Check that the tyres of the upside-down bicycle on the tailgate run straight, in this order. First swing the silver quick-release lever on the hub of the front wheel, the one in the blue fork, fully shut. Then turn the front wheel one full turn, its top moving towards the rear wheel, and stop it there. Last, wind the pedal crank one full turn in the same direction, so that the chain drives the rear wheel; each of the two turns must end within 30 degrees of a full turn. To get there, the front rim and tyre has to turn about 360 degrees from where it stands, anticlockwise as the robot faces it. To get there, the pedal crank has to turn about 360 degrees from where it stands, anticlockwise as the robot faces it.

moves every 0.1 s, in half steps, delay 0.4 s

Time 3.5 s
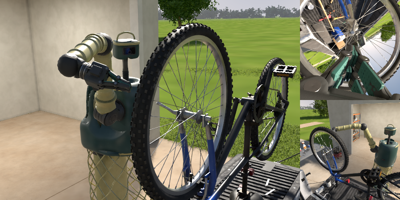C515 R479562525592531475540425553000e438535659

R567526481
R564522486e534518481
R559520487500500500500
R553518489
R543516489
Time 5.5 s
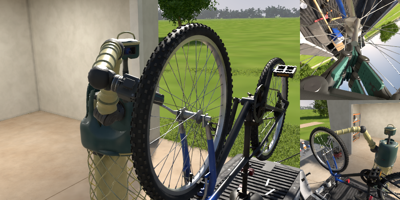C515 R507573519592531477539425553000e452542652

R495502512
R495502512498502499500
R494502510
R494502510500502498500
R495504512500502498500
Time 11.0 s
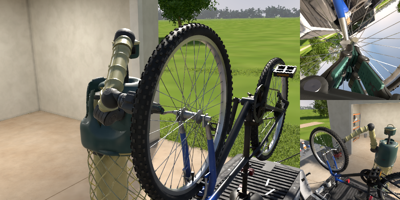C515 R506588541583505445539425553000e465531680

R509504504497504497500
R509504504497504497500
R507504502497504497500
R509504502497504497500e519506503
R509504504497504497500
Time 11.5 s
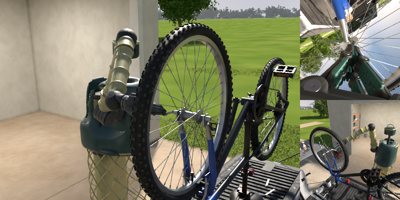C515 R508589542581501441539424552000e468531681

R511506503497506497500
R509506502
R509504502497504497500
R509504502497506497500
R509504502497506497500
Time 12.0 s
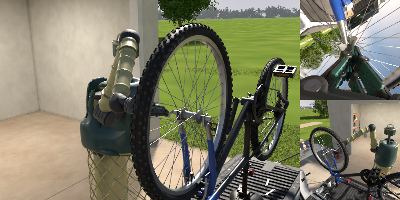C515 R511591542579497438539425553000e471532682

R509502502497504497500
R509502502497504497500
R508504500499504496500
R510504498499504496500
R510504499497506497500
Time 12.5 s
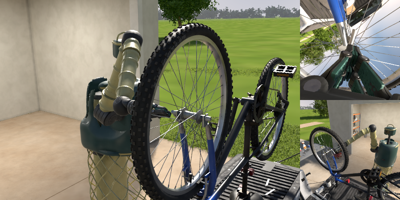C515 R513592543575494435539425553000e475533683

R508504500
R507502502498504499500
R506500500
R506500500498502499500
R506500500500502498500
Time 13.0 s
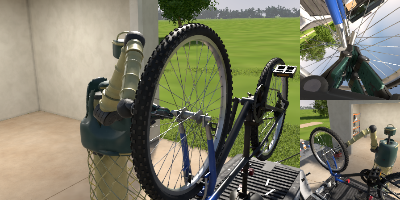C515 R515593542572490432539424553000e478535683

R504500501500504498500
R504498501
R504500501498502499500
R504500499497502497500
R503502497
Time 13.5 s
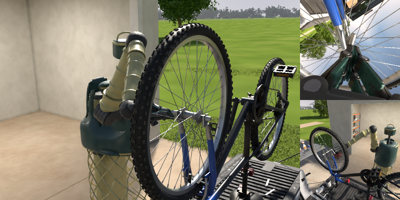C515 R517594542571488430539424552000e481536684

R505500497500502498500
R504498499500504498500
R504500501
R504500501498502499500
R504500499498502499500
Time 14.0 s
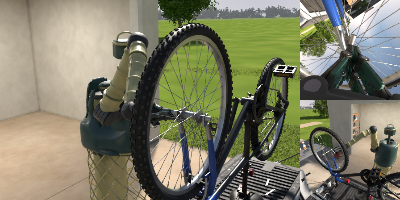C515 R518594541569486429539425553000e482536683

R504502499500502498500
R506500499500504498500
R506498500498504499500
R506498500498502499500
R504500499500502498500
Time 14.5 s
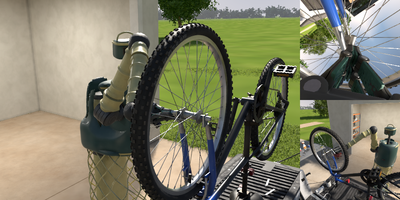C515 R519594541567484428539425553000e484537684

R506500499500502498500
R508500498498502499500
R509500496498502499500
R509500496500502498500
R509500496500502498500
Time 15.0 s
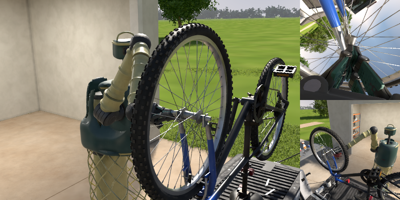C515 R519594541565482426539424552000e486538684

hold
hold
hold
R511500493
hold
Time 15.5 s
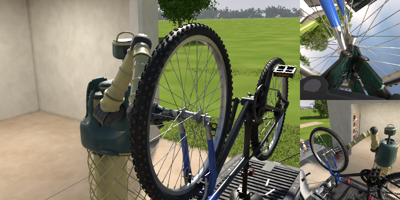C515 R519594541563481425539424552000e487539684

R513500493
hold
hold
R515502492
hold
R516502490
hold
R518502489
hold
hold
R516502490
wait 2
R506502499
R491502506
R473498515503500495500
R454494522510498491500
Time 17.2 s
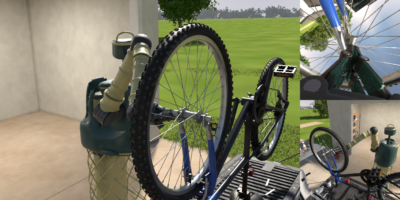C515 R520594541564481425539424552000e488539684

R450492515517496485500
R461492500524496479514
R470496481527494477506
R472494470527494477507
R462488464528494479500
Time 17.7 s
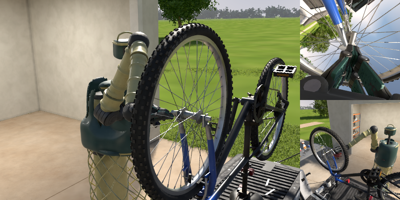C515 R513594544563482425535420549000e483536685

R457484461526494479515
R459486461525494477500e436496469
R467490459527494477507e464502474
R474492461528494479500e482506478
R475492465528494479508e486506479
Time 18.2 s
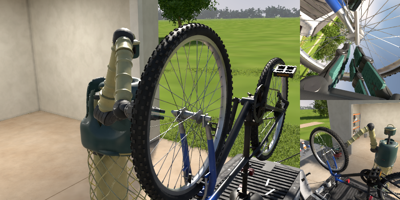C515 R504592537564487424515405529016e463530680

R473490466525496477500e488508478
R470488464525496477507e490508478
R472492462528494479500e491510473
R475494459528494479508e495512470
R476492461525496477500e496514470
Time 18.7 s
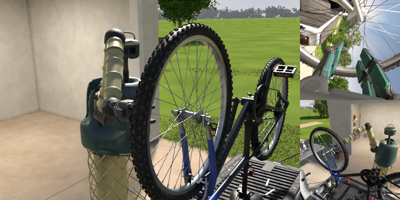C515 R495589526566492425493400504039e453531673

R474490463525496477508e493514471
R476490461525496477500
R475490459527494477507e454512464
R473492459527494477500
R475494459526496479508e469518467
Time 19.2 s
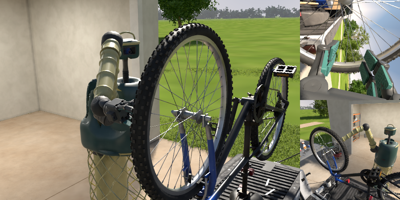C515 R488587515568497427473406479062e450533665

R479492460526496479500e475520465
R484490461525494477507
R480490462525494477500
R477490460527494477505e468524465
R479492460527496477500
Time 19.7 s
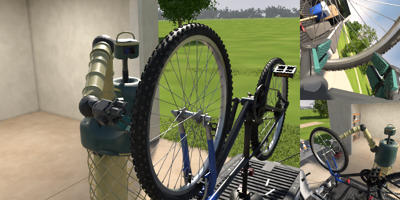C515 R481586504572500430457422455085e441537656

R486492462525496477500
R488492462525494477500
R489490457525494477500
R492494453525496477500
R496496452526496479500e499540455
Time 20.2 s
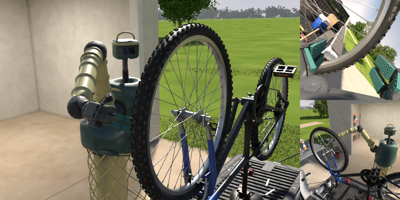C515 R476584492575502434445447436100e432544646

R499494455526496479500
R500490461522496480500
R499492473516496483500
R500494485510498489500
R501494496505500495500
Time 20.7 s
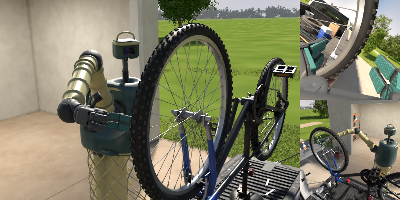C515 R474582479579502439441476423100e427554634

hold
hold
hold
hold
hold
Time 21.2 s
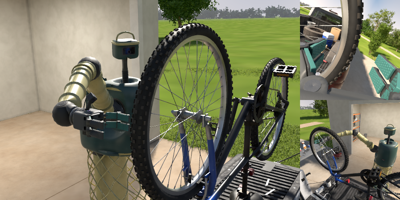C515 R474582473581501441441492420100e427561627

R506496507
R506496509
R506496509
R504498507
hold
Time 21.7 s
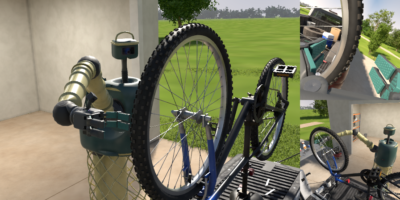C515 R474581473580501441441491420100e427559628

hold
hold
R497502497500500500503
R500502494
R507502494500500500497
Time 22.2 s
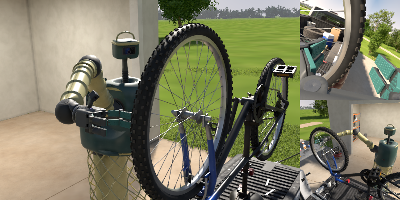C515 R475580475580500441441491420100e427559629

R512498497
R514496498
R515494500
R515496502
R513496503e512514489
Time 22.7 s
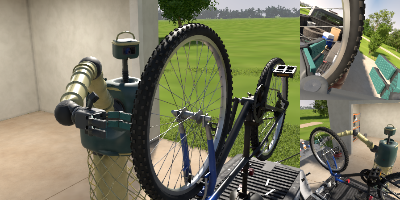C515 R475581473580501441441491420098e427561627

R513498501
R512498499500500500503
R512498499500500500497
R510500498
R507500494500500500493
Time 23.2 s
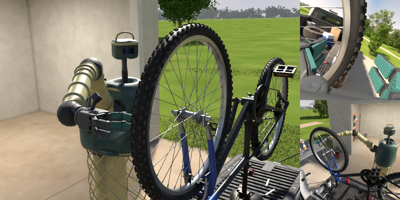C515 R478581472580501441441491420098e430561627

R506502492
R506502492
R506502492
R508502492
R511498493500500498503
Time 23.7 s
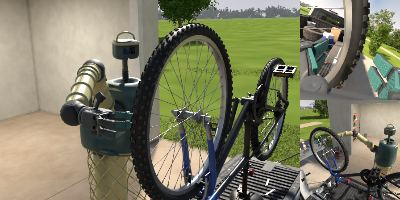C515 R481581471581501441441491420094e432564625

R512494497
R513496501
R513496501498500500494
R513496501
R513498501
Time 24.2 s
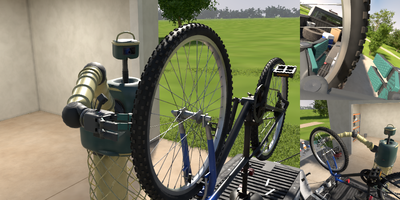C515 R483581468581500441441492420098e433567622

R512498499
R512496497
R512498497
R510500498
R509502496
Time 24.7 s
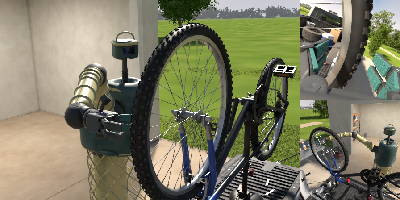C515 R486581466581500441441491420092e434568622

R509500494
R507502494
hold
hold
hold
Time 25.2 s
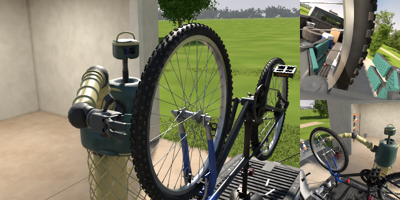C515 R489581465581500441441491420092e436571620

hold
hold
R503494503500500500480
R500494502
hold
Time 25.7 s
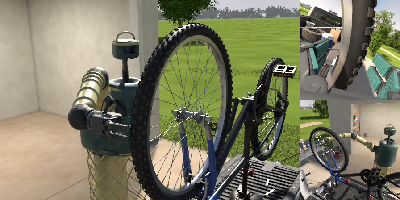C515 R489582464581500441441491420092e437572619

hold
R501498504500500500484
hold
R503500503500500500500
R501498506
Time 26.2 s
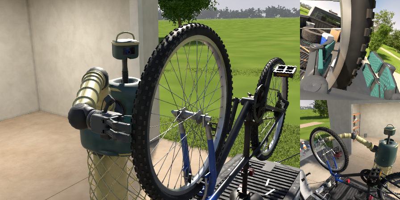C515 R489581464581500441441491420071e437572619

hold
hold
hold
R503496505
hold
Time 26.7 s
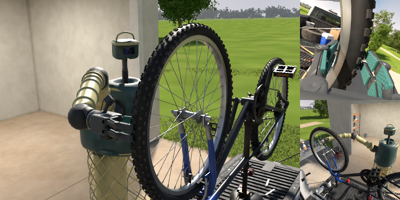C515 R489581464581500441441491420061e437572619

hold
hold
hold
R503490505500500500500e506512490
R504482507497500503500
R504470509493500506500
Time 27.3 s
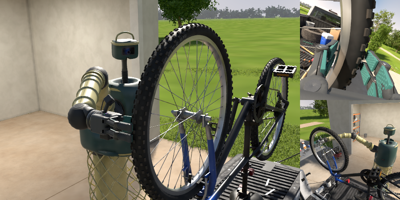C515 R489581464581500441441490420061e437571620

R505460511490500509500
R508448515486500510500
R510444516484500510500
R511444520484500510500e508502500
R513444519486500510500
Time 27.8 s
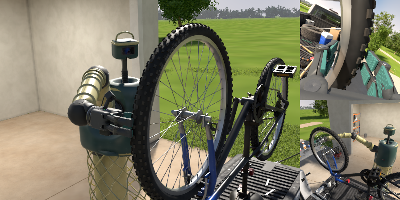C515 R489577464581500441442484420061e438570620

R515450519488500509500
R513458517491500506500
R510472514495500503500
R507482511498500500500
R503492505
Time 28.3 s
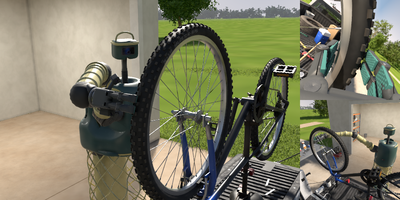C515 R492562467581501441445463425060e441566624

R503498503
hold
hold
hold
Re482506492
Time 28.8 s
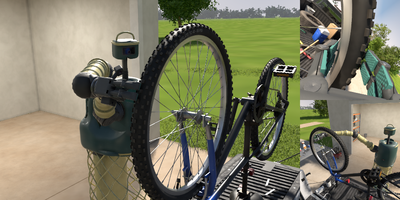C515 R493556469580501441447455428060e441565625

R503500503e461506491
Re450506490
Re450508490
Re450512490
Re451516488
